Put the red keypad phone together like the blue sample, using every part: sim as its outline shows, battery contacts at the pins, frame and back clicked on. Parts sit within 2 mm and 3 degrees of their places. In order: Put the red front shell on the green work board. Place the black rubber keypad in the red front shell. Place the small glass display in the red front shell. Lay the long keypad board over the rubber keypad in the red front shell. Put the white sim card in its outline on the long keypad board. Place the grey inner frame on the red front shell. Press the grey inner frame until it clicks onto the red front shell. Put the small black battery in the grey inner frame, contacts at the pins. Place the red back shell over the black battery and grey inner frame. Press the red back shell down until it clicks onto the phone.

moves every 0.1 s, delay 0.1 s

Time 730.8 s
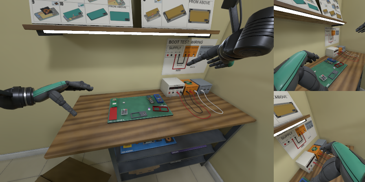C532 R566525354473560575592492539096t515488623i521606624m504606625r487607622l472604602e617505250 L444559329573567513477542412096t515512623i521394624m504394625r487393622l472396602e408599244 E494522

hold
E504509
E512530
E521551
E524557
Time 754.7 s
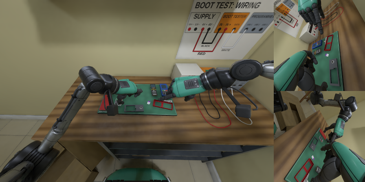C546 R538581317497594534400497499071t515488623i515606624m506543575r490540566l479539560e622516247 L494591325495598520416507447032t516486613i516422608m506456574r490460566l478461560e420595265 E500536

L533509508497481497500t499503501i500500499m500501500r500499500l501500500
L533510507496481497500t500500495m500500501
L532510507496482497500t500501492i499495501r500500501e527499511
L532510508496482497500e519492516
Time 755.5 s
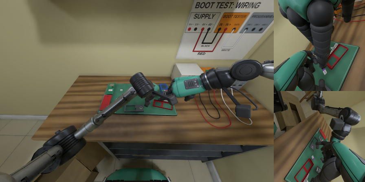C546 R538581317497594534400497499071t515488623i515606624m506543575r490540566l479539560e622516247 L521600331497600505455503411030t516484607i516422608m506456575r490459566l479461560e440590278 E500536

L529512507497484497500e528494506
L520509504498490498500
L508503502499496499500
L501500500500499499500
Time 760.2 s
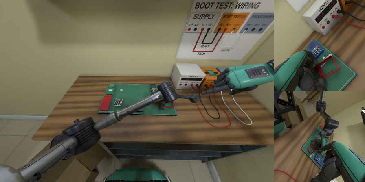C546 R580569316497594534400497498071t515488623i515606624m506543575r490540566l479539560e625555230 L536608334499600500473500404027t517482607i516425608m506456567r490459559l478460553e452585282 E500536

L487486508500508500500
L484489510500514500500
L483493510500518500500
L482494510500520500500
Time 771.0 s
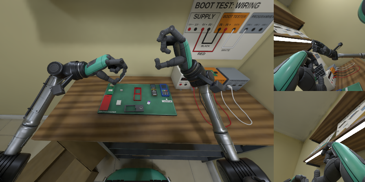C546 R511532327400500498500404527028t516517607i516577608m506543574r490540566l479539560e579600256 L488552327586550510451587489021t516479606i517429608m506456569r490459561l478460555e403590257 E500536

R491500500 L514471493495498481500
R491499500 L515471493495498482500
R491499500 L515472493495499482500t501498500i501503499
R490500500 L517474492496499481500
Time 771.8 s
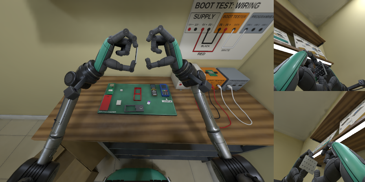C546 R504531327400499498500404527028t516517607i516577608m506543574r490540566l479539560e576600258 L501532322599506510496597476021t517479607i517429608m506456569r490459561l478460555e423602254 E500536

L507497498499499495500
hold
hold
L500499500
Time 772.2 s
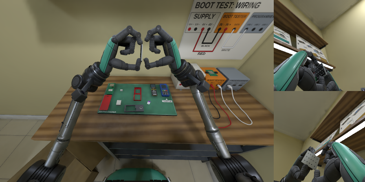C546 R504531327400500498500404527028t516517607i516577608m506543574r490540566l479539560e576600258 L503531322599502511501597475021t517479607i517429608m506456569r490459561l478460555e425603253 E500536

R499499498500501500500
R494498496500501501500
R490498494500501502500
R490498494499501502500
R493499496
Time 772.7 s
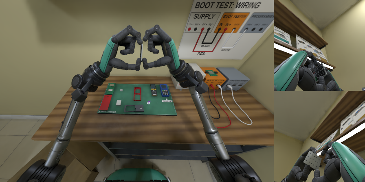C546 R501531325400498500502404527028t516517607i516577608m506543574r490540566l479539560e574601256 L503531322599502511501597475021t517479607i517429608m506456569r490459561l478460555e425603253 E500536

hold
hold
hold
Rt501504500i501496500
Rt501505499i501495500
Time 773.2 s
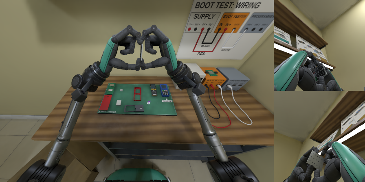C546 R500531325400497500503404528028t516517607i516577608m506543574r490540566l479539560e574602256 L503531322599502511501597475021t517479607i517429608m506456569r490459561l478460555e425603253 E500536

Ri501495500
Rt499499500i500495500
Rt499500500i500499500
Rt500502500i500498499m500500497r500500498l500500498
Rr500500497
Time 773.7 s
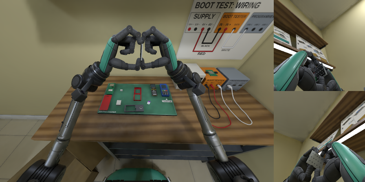C546 R500531325400497500503404528024t516519607i517572608m506543574r490540566l478539559e574602256 L503531322599502511501597476021t517478607i517429608m506456569r490459561l478460555e425603253 E500536

Rt500503499i500498499m500500497l501500497
Rm500500497r500500497
Rt500502499l501501498
Rm500500498r500501498
Lt500499500i500502499
Lt500499500i500501500
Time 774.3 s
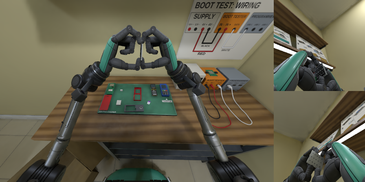C546 R500531325400497500503404528022t516520606i517572607m506543569r490541561l479540555e574602256 L503530322599502511501597476021t517478607i517429608m506456569r490459561l478460555e425603253 E500536

Lt500501500i500499500
Lt500502500i500498500
L498499500t500503500i500497500
R501500500 L493499499t499504500i500497500
R503500500 L486499498t499504500i499496500m500500502r500500502l500500502
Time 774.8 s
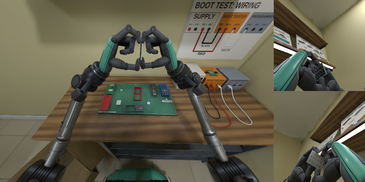C546 R500531325400497500503404528022t516521606i517572607m506543569r490541561l479540555e574602256 L502530322599502511501597475025t517481607i517426608m506456569r490459561l478460555e424603253 E500536

R507500500 L481499497m500500504l501501503
R509503501500500499500 L480500497m500500504r500500502
R510511504501500497500e509498498 L485500499m500500503r500500502l501501502
R510518508502500494500 L490500500m500500502r500500502l500500502
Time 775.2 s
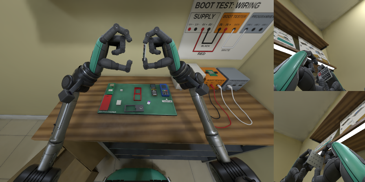C546 R503533325400499500501404527022t516521606i517572607m506543569r490541561l479540555e576601255 L495530321599502511501597475029t516484607i516423608m506456573r490459564l479461558e422603250 E500536

R507523511503499488500 L491500501
R502525512504499483500 L489500501r500501501
R499525512504499480500 L488499501500501500500r500501501
R498525512504499480500 L487499501500502500500
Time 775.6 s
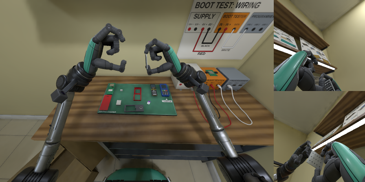C546 R505543330402520500480405522022t516521606i517572607m506543569r490541561l479540555e583597259 L490530321599502511501597475029t516484607i516423608m506456574r490460566l478461560e420603249 E500536

R497525511504499480500 L488499501
R497525511504499480500 L488500502500501500500
R496525511504499480500e516481515 L488500501500502500500e494498501
R496525511504499480500 L488499502e494498501
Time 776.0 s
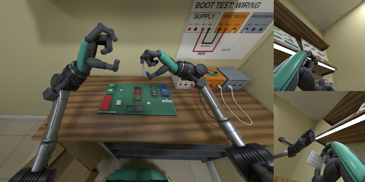C546 R504555335412547500454413516022t517521606i517572607m506543569r490541561l479540555e589590265 L485530322600502509500597475029t516484607i516423608m506456574r490460566l478461560e419602249 E500536

R496525511505499480500 L488499502500502499500e496498501
R495525510505500480500 L488499502
R495526510504500480500 L488499502
R495526510504499480500 L488500502500501500500
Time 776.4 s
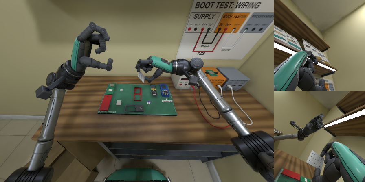C546 R503569340431572503428431510022t517521606i517572607m506543569r490541561l479540555e592583272 L479530323600501507500597475029t516484607i516423608m506456574r490460566l478461560e417601249 E500536

R494526510504499481500 L488500502500502500500
R493526509505499481500 L488500502500502500500
R494526509505499480500 L488499502
R494527509505499480500t500502500i500497500 L488499503500501500500
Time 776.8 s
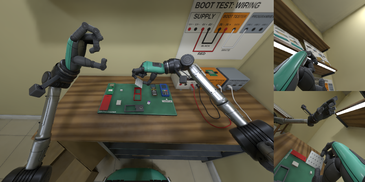C546 R501579344450586507414450505022t516521606i517572607m506543569r490541561l479540555e590577278 L475530323600501505500597475029t516484607i516423608m506456574r490460566l478461560e416601250 E500536

R494527508505499480500 L488500503500502500500
R493527508504500481500 L489500503
R493527507504500481500 L488500503500501499500
R494529507505499481500 L488501503500501499500
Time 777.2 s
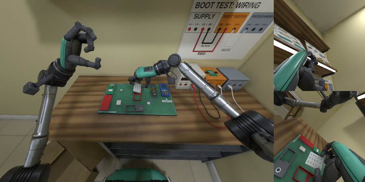C546 R499591348476596512403475503021t516521607i517571608m506543569r490541561l479540555e586573284 L470530324600501503500597475029t516484607i516423608m506456574r490460566l478461560e415600251 E500536

R494532506505499482500 L489502503500502500500
R495533506503499486500 L490502502
R497531504502500492500 L492503502500501500500
R499524502 L496503501
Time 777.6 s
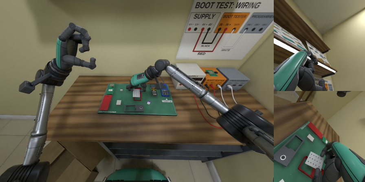C546 R498605350495599516400495500022t516521607i517571608m506543569r490541561l479540555e581573286 L466531325600500501500597475029t516484607i516423608m506456574r490460566l478461560e415599252 E500536

R500513500
L500500500
hold
hold
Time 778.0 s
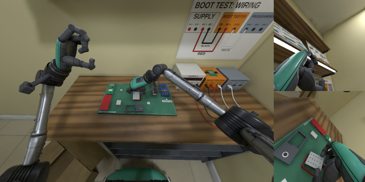C546 R498608351496598517400495501022t516521607i517571608m506543569r490541561l479540555e581574286 L465532326600500501500597475029t516484607i516423608m506456574r490460566l478461560e415599252 E500536

R504500502498502499500
R507500504496503499500
R505503504496503499500
R502507501497501499500
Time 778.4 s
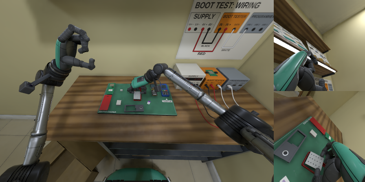C546 R500609352497599513400497504022t516521607i517571608m506543569r490541561l479540555e580573286 L465532326600500501500597475029t516484607i516423608m506456574r490460566l478461560e415599252 E500536

R500508500498500500500
R500506500498500500500
R500503500497500499500
R501501500497500498500
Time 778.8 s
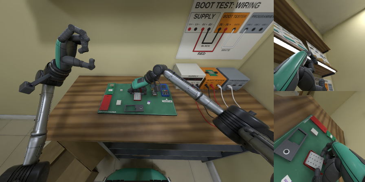C546 R500611352498600509400498504022t516521607i517571608m506543569r490541561l479540555e579574287 L465532326600500501500597475029t516484607i516423608m506456574r490460566l478461560e415599252 E500536

R501501500498501497500
R500501499498501496500
R500500498
R500500498
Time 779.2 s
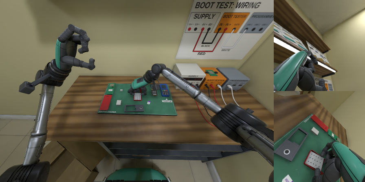C546 R500612351502600506400502505022t516521607i517571608m506543569r490541561l479540555e578573288 L465532326600500501500597475029t516484607i516423608m506456574r490460566l478461560e415599252 E500536

R500500498e503497500
hold
hold
hold
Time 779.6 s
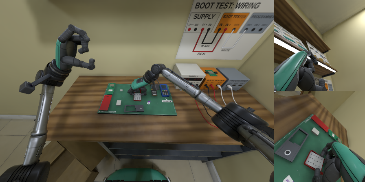C546 R500612351502600506400502505022t516521607i517571608m506543569r490541561l479540555e578572288 L465532326600500501500597475029t516484607i516423608m506456574r490460566l478461560e415599252 E500536

hold
R500499500
hold
hold
hold
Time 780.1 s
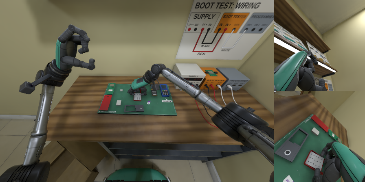C546 R500612351502600506400502505022t516521607i517571608m506543569r490541561l479540555e578572288 L465532326600500501500597475029t516484607i516423608m506456574r490460566l478461560e415599252 E500536

Rt500501499
Rt500501500i500499500
Rt500499500i500501500
Rt500498500i500502500
R500498500t500497500i500503500
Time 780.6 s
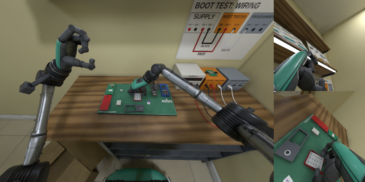C546 R500612351502600506400502505022t516520607i517572608m506543569r490541561l479540555e578572288 L465532326600500501500597475029t516484607i516423608m506456574r490460566l478461560e415599252 E500536

R500496500t499496501i499505500m500500501r500500501l500500501
R500492500t499497500m500500503r500500502l500500502
R501489500t500499500m500500504l500499503
R506485504501500500500i500501499m500500504r500500502
